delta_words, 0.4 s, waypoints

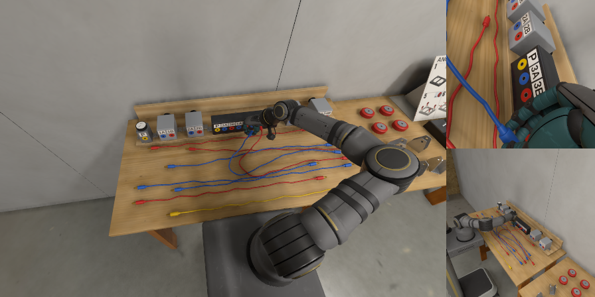R 115 634 528, 5 99 10, -87 -1 49, 9, tips 11 27 105, 20 48 106, 5 48 105. Base. Head -9 55. Camera 1554, 0 82 58, 100 0 0

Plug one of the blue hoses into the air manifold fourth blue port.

R right 21 up 7 away 3 ccw 29 close 9t502518494i498491497m500493497 B500500500
